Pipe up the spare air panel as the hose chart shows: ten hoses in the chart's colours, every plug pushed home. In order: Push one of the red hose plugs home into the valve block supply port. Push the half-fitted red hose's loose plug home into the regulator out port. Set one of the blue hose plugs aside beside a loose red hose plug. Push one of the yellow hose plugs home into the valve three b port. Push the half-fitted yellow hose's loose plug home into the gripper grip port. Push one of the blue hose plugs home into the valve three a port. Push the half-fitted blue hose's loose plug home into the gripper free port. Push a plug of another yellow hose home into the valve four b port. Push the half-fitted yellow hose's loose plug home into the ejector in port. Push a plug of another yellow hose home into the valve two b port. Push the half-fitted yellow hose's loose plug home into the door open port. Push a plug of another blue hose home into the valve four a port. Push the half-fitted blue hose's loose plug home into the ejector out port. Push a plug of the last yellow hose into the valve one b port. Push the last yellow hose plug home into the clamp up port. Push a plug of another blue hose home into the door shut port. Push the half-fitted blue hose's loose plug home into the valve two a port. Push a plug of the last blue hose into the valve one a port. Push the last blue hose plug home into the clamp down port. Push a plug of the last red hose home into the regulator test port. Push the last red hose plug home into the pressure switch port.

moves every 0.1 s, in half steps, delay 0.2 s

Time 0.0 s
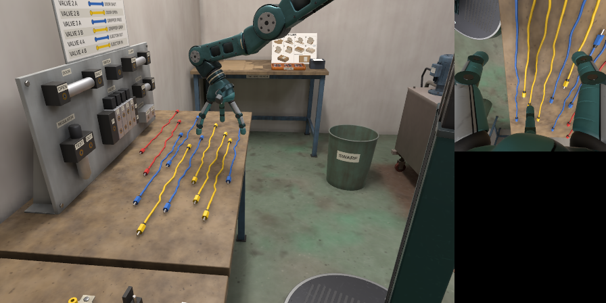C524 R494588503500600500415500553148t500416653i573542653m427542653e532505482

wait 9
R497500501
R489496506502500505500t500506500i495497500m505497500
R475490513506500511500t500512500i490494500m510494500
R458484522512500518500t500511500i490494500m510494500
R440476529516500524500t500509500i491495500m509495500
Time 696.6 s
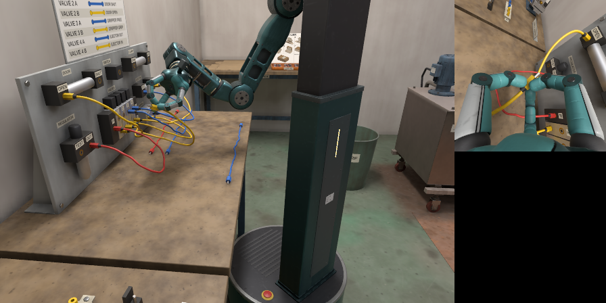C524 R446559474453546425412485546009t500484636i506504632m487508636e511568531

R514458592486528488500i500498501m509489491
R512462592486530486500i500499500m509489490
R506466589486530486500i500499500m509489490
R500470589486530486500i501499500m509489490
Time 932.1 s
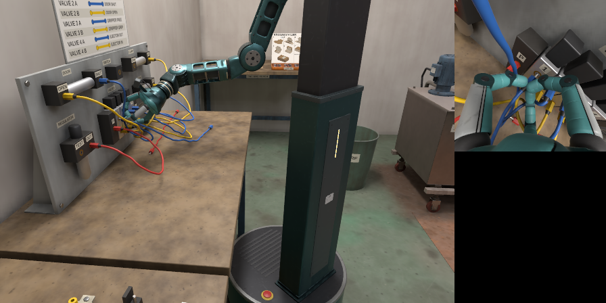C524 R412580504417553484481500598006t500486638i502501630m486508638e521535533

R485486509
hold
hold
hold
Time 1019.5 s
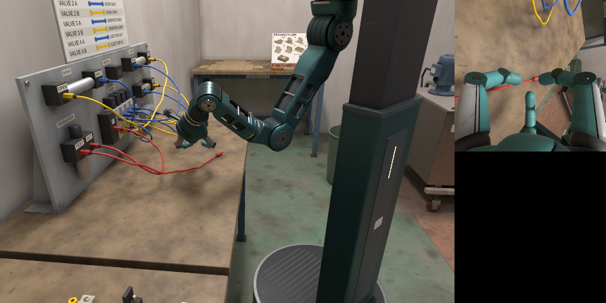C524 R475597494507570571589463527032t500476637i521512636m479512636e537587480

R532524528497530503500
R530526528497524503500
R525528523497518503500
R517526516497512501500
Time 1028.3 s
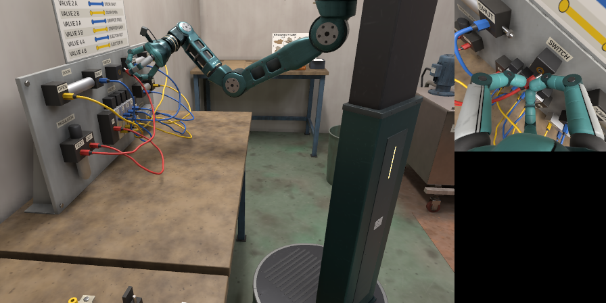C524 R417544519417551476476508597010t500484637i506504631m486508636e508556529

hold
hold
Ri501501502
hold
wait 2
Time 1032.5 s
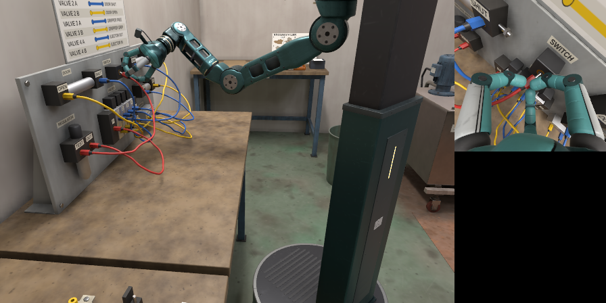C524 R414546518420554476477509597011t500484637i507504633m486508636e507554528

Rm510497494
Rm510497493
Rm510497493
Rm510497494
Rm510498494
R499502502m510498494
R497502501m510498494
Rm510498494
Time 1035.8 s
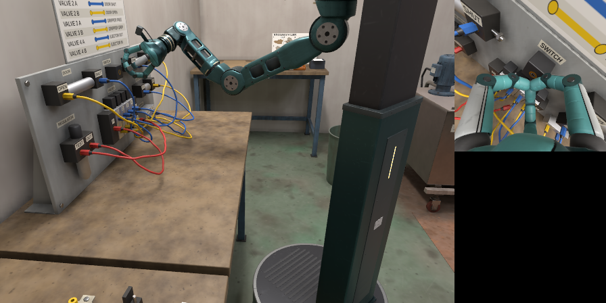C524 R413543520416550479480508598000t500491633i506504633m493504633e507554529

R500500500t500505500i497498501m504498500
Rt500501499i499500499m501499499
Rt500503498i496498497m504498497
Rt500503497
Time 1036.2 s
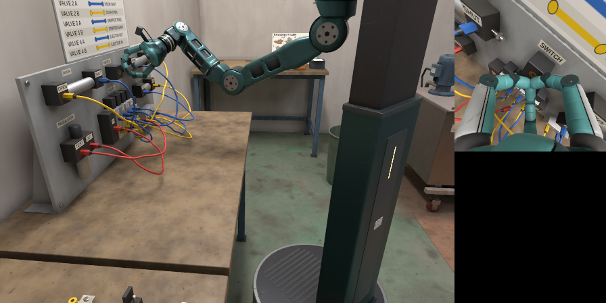C524 R413543520416550479480508598000t500492638i506504637m492505638e507554529

hold
Rm504498498
hold
R504498500t500501499i498499499m502499499
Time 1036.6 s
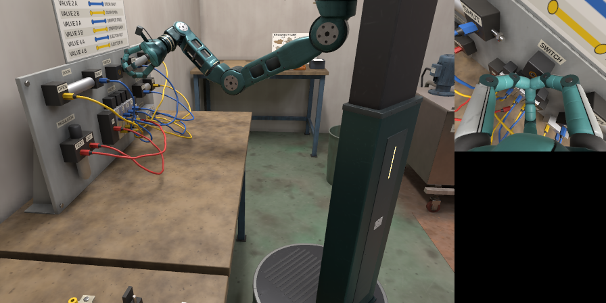C524 R413543520416550479480508598000t500492637i506504636m493504637e507554529

R513498499t500494500i506503500m495503499
R525498497t500486501i513507500m488507500
R536496496t500485500i514508500m487507500
R539502490502506496500
R535514484505514493500t500496499
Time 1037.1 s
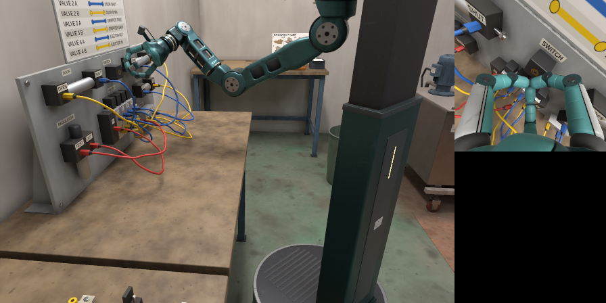C524 R416543520416550479480508598010t500486637i511506636m489506636e508556529

R526524478506520490500
R518530477505526487500
R516532476505530489500
R517532475506530490500
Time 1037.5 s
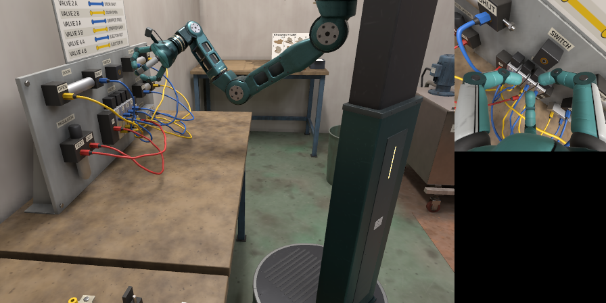C524 R423546517417554488489506599031t500476637i520512636m479512637e512563525

R520534474506530490500
R520536472506532490500
R526536470506532490500
R529536467505532489500
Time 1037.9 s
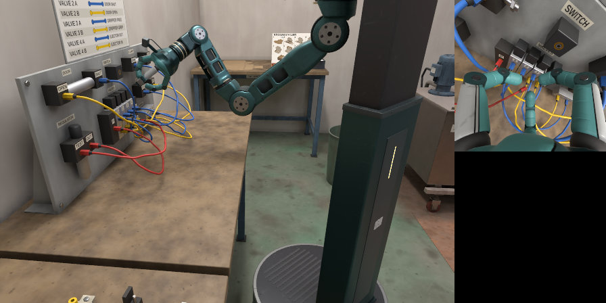C524 R427553513421561509512501599032t500476636i521512636m479512637e514570515

R531536467505532489500
R534536471506532490500
R534536471507530488500
R534534471507530488500
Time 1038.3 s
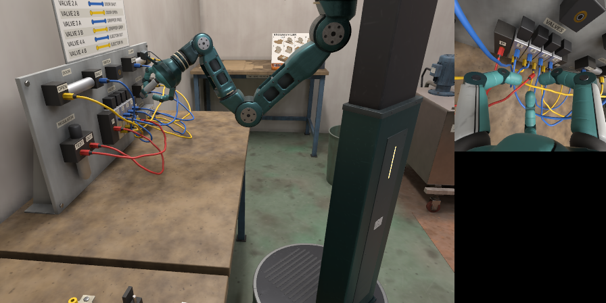C524 R434561506431566530536496593032t500476636i521512636m479512637e518576503

R532536474506530490500
R529538477505528493500
R518542484504522495500
R508546490504514495500
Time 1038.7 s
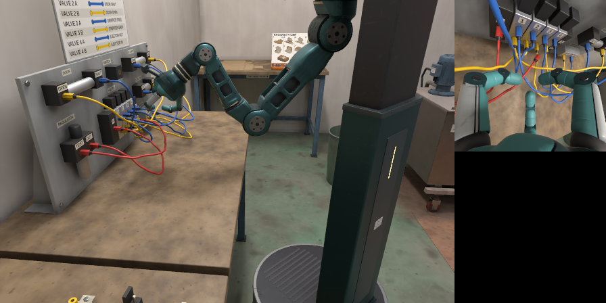C524 R442569501445569547555487582032t500476636i521512636m479512637e522580493

R501542498503508497500
R497532501
R497518501
hold
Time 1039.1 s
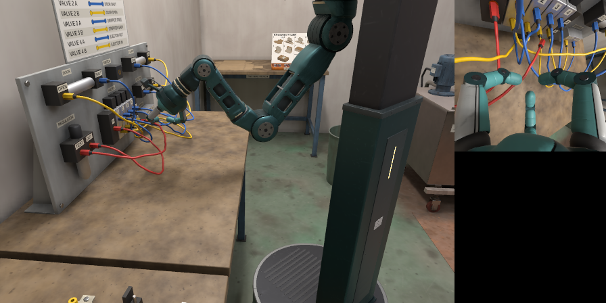C524 R444579499454569556565483575032t500476636i521512636m479512637e527583489

hold
R500502500
R497508501500502500500
R495516502
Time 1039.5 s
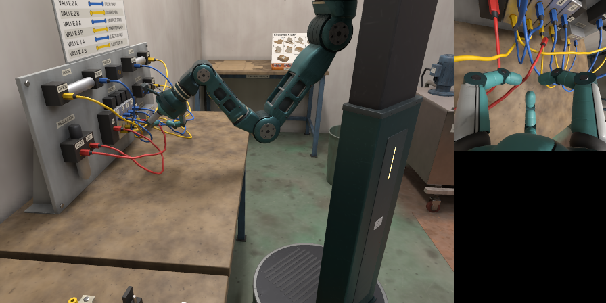C524 R444581499454569556565483574032t500476636i521512636m479512637e528584489

R493522501500504500500
R492526503
R495522502500504500500
R497516503
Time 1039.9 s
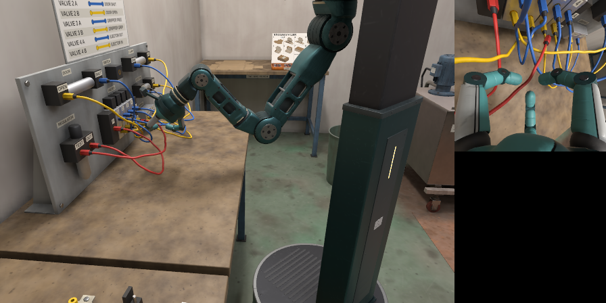C524 R443585499455569557566483573032t500476636i521512636m479512637e529585489

R496510500
R497506501
hold
hold
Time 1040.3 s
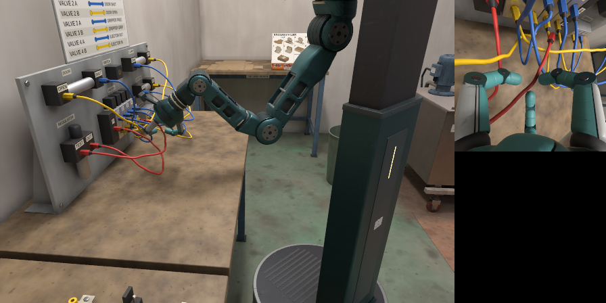C524 R442588500456569557567483572032t500476636i521512636m479512637e530585490

hold
Rt500506500i495497500m505497500
Rt500512500i490494500m510494500
Rt500502499i498499499m503499498
Rt500503498i495497497m505497497
Rt500502500i497498500m503498500
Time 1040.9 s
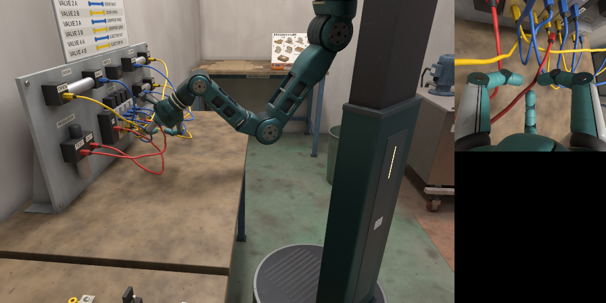C524 R442588500456569557567483572022t500481637i517510637m483510637e530585490

Rt500503501i497498501m503498501
Rt500503501i497498501m503499501
Rt500501499i498499499m502499499
Rt500503498i495497497m505497497
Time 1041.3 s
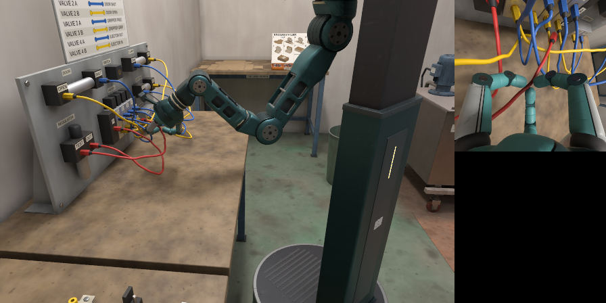C524 R442588500456569557567483572013t500485636i513507636m488507636e530585490

Rt500506496i492496494m508495494
Ri492496495
Rm507496495
Rt500504498
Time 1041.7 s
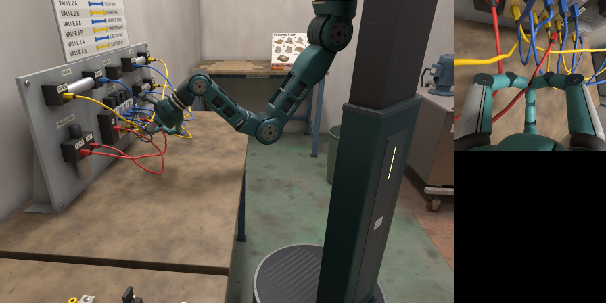C524 R442588500456569557567483572006t500488635i510506635m491505635e530585490

Rm506496497
Rt500504499i495497496
Rt500503499i495497497m505497497
Ri496498497m504498497
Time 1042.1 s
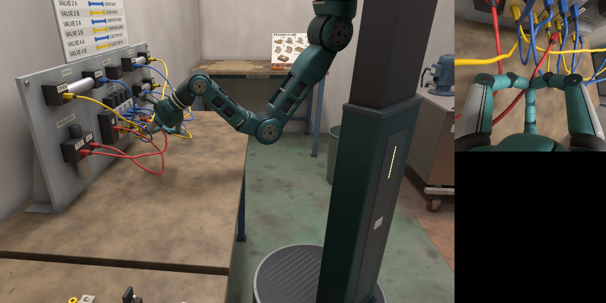C524 R442588500456569557567483572005t500488634i509505635m491505635e530585490

Rt500502499i498499498m503498498
Rt500501500i499499499m502499499
hold
Rt500501500i499500500m501499500
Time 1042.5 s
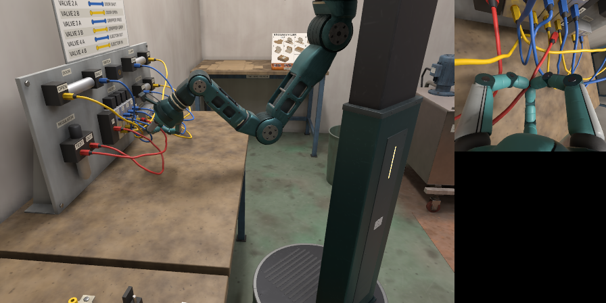C524 R442588500456569557567483572005t500488635i509505635m491505635e530585490

hold
hold
Rt500501500
Ri501500500
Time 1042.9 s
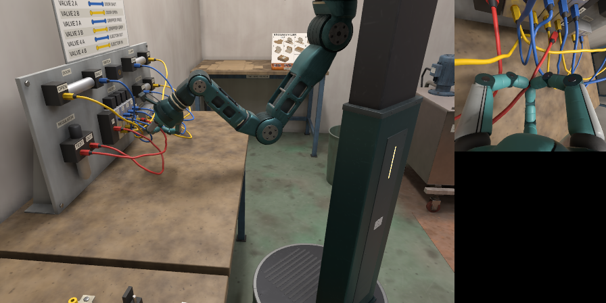C524 R442588500456569557567483572006t500488636i509505635m491505636e530585490

Rt500502499i498499499m503498498
Rt500505497i495497497m506496496
Rt500507496i493496495m509495494
Ri493496495
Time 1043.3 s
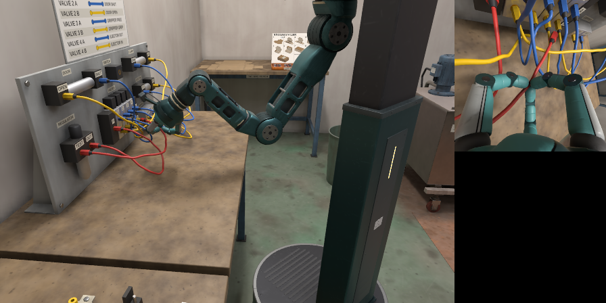C524 R442588500456569557567483572006t500488636i509505635m491505636e530585490

Rm509495494
hold
Ri493496494
hold
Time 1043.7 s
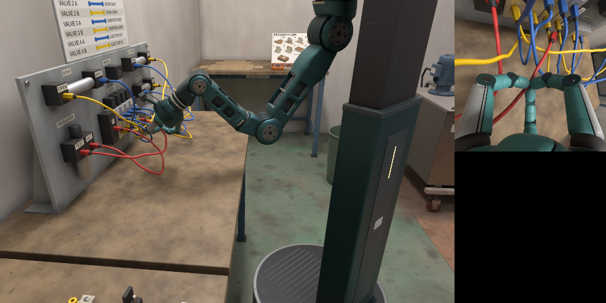C524 R442588500456569557567483572004t500489636i508504635m491505636e530585490

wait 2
R504498495
R506494490
R510488482500502500500
R513484479500504500500
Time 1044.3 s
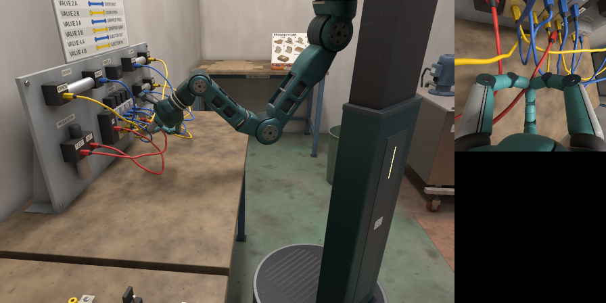C524 R442588499456569557567483572003t500489636i508504636m491505636e531585489

R513482479500506500500
R512482481
R510482482500504500500
R507486488
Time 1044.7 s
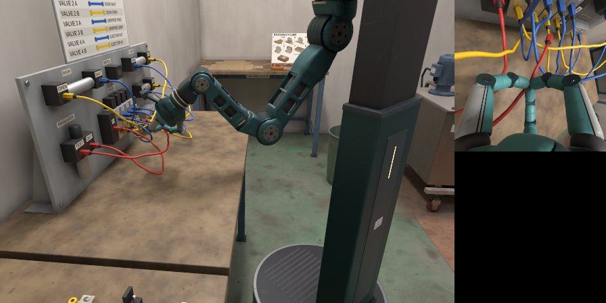C524 R444585496457569559569483570003t500489636i507504635m491505636e530585487

R506490492500502500500
R502494494
R502496496
hold
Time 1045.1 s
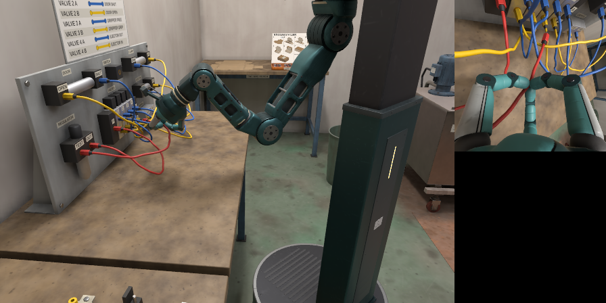C524 R446582493459569559571483569003t500489636i507504635m491505636e529584485

hold
hold
hold
R508486497498504499500
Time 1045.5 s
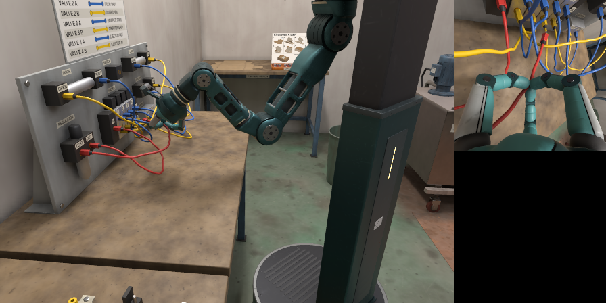C524 R446582492459569559571483569003t500489636i507504635m491505636e529584484

R516470494498508499500
R526454489498512499500t500507496
R536446487498518499500
R546448484497526497500
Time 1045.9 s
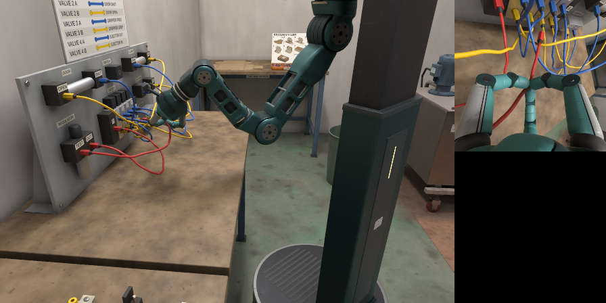C524 R448579492461570560573484567003t500489636i507504635m491505636e528582483

R552460485496530494500
R553484487496534494500
R552510489496536494500
R546534489497532492500
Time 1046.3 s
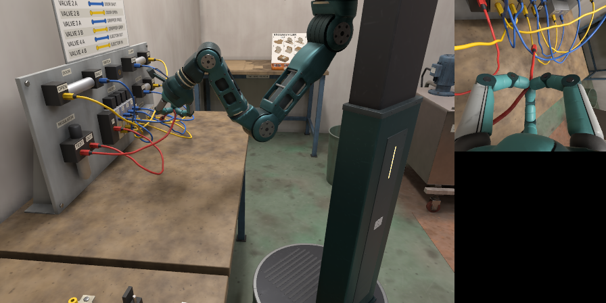C524 R458568489473572564583484554002t500489636i506504635m491505636e524577476

R539554490497528492500
R531564493496524494500
R524566495496518494500
R519570497498512495500m509495493
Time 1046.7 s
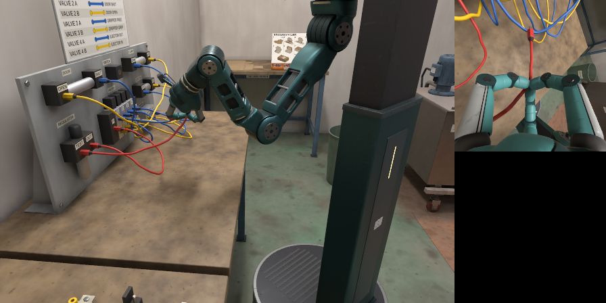C524 R469575487493575566592480533002t500489636i507504635m491505636e527579474

R514572497498508495500
R508572497
R504572495499502497500
R502572490499502497500
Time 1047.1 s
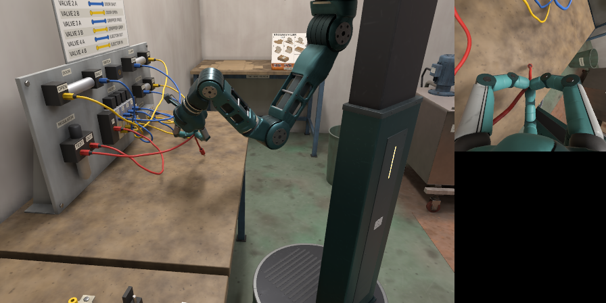C524 R473590486503576565595477523002t500489636i506504635m491505636e533584476

R502570486499500497500
R502560486499500497500
R501548487
R499532491498498499500i494496495
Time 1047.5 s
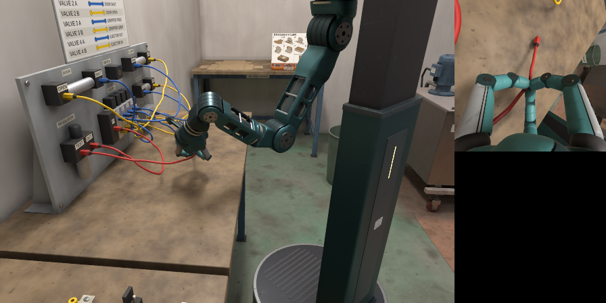C524 R474606484505576565594475522002t500489636i506504635m491505636e539588478

R500520494
R499510497
hold
hold
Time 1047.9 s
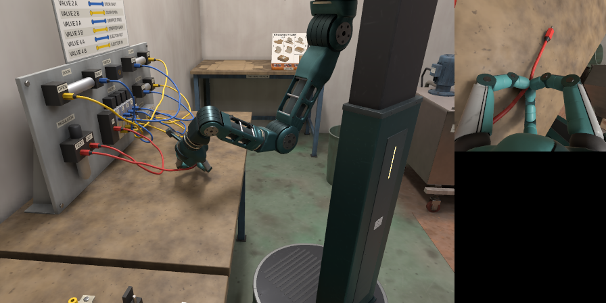C524 R474614482506576564594474522002t500489636i506504635m491505636e541589479

hold
hold
hold
hold
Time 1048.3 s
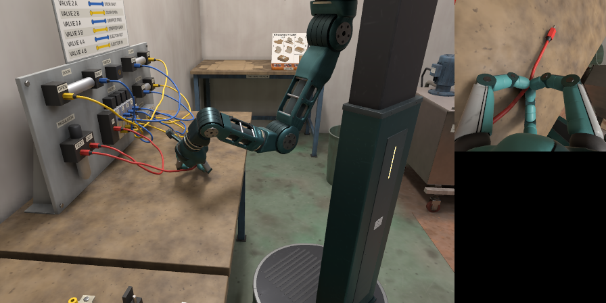C524 R474614482506577564594474523002t500489636i506504635m491505636e541589479

Rt500506496
Rt500502498i499499498m504498496
Rt500493500i508504501m495503499
Rt500487501i514508502m489507500
Rt500487501i514508502m488507500
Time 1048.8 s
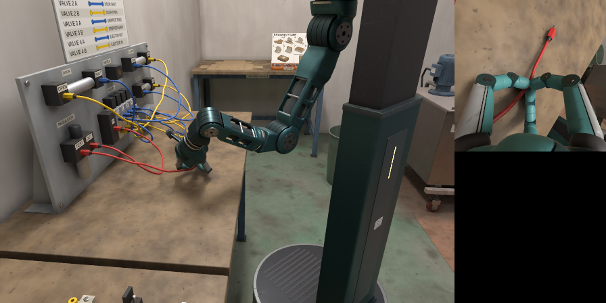C524 R474614482506577564594474523003t500489636i507504635m491505636e541589479

Rm491505501
Rt500497500
hold
hold
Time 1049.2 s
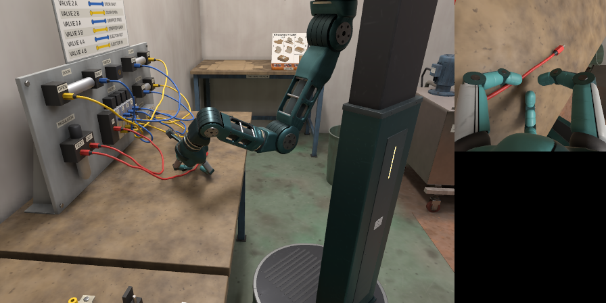C524 R474614482506577564594474523031t500476637i520512636m479512636e541589479

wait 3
R502496505
R503490514501502498500
R503486523499504497500
R503482529500504496500
R506482533500504496500
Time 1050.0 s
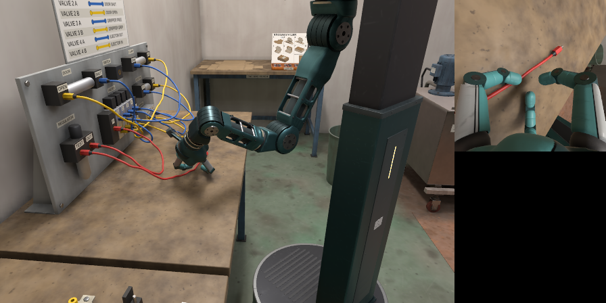C524 R474613483506576564594474522033t500475637i521512636m479512636e541589479

R505482530502504496500
R505480530502504496500
R504476532502506496500
R503474534502506496500
